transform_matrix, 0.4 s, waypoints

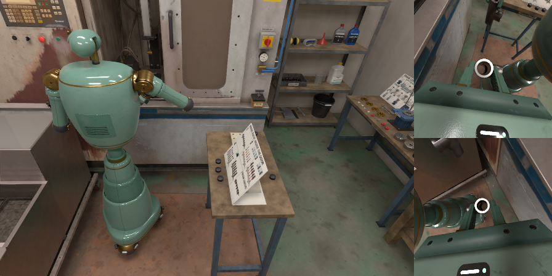R 299 -109 1058, 14 53 -84, 97 -25 0, 31. L 298 137 1053, 1 -78 -62, -100 -2 1, 37. Base. Camera -1284 -532 1991, 79 -4 -61, -3 -100 3
right matrix: 0.213 0.967 0.138 0.299 0.809 -0.254 0.530 -0.109 0.547 -0.001 -0.837 1.058; gripper: 0.031
left matrix: 0.017 -1.000 0.007 0.298 -0.624 -0.016 -0.781 0.137 0.781 0.009 -0.624 1.053; gripper: 0.037
base: 0.000 0.000 0.000

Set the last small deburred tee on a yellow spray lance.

right matrix: 0.214 0.967 0.137 0.299 0.808 -0.254 0.531 -0.110 0.549 -0.003 -0.836 1.059; gripper: 0.000
left matrix: 0.019 -1.000 0.006 0.297 -0.621 -0.016 -0.784 0.136 0.784 0.011 -0.621 1.054; gripper: 0.000
base: 0.040 0.009 0.000
